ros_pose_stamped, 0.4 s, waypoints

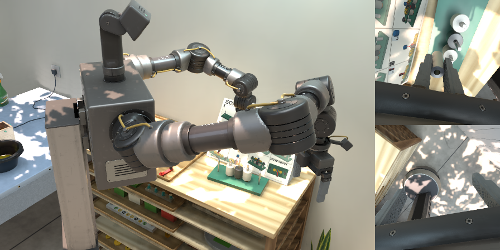R 533 -353 373, 0 0 -100, 0 -100 0, 110. L 600 213 167, 0 0 -100, -72 -70 0, 19. Base. Camera -66 -1075 1029, 27 84 -47, 95 -30 2
right_pose: {position: {x: 0.5329, y: -0.3529, z: 0.3731}, orientation: {x: 1.000, y: 0.000, z: 0.000, w: 0.000}}
right_gripper: {position: 0.1100}
left_pose: {position: {x: 0.5996, y: 0.2126, z: 0.1667}, orientation: {x: 0.921, y: -0.389, z: -0.001, w: 0.000}}
left_gripper: {position: 0.0190}
base: {forward: 0.0000, left: 0.0000, turn_left: 0.000}

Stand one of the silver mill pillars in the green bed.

right_pose: {position: {x: 0.5325, y: -0.3533, z: 0.3729}, orientation: {x: 1.000, y: 0.000, z: 0.000, w: 0.000}}
left_pose: {position: {x: 0.6472, y: 0.1094, z: 0.1640}, orientation: {x: 0.921, y: -0.389, z: 0.000, w: 0.000}}
left_gripper: {position: 0.0092}
base: {forward: 0.0003, left: 0.0000, turn_left: 0.000}
